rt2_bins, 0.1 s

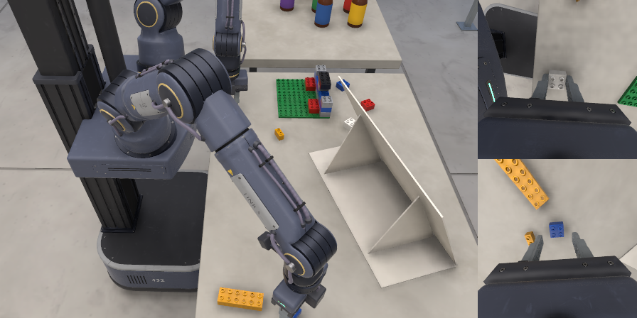R 429 -573 57, 0 0 -100, 63 77 0, 56. L 269 75 18, 0 0 -100, 99 13 0, 33. Base. Camera 328 -894 851, -2 67 -75, 100 3 0

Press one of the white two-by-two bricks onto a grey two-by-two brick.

0 128 128 128 128 128 128 124 128 128 128 128 128 128 255 128 128 128
